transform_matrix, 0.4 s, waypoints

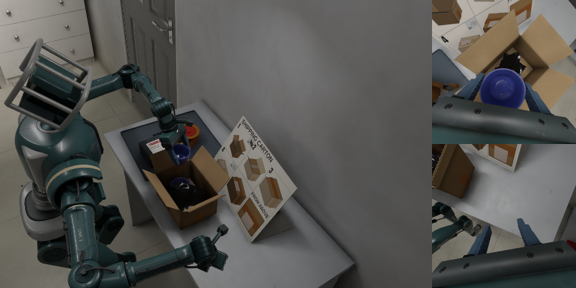R 377 -518 184, 31 29 -91, 67 -74 -1, 56. L 441 -90 231, 25 -32 -92, -75 -66 3, 82. Base. Camera 65 -1091 1327, 33 64 -70, 91 -41 5
right matrix: 0.675 0.671 0.308 0.377 0.607 -0.742 0.286 -0.518 0.420 -0.006 -0.907 0.184; gripper: 0.056
left matrix: 0.616 -0.748 0.247 0.441 -0.678 -0.663 -0.316 -0.090 0.401 0.027 -0.916 0.231; gripper: 0.082
base: 0.000 0.000 0.000

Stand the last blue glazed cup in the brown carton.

right matrix: 0.674 0.671 0.308 0.377 0.606 -0.742 0.287 -0.518 0.421 -0.007 -0.907 0.184
left matrix: 0.278 -0.952 0.127 0.443 -0.864 -0.306 -0.400 -0.201 0.419 0.002 -0.908 0.231; gripper: 0.076
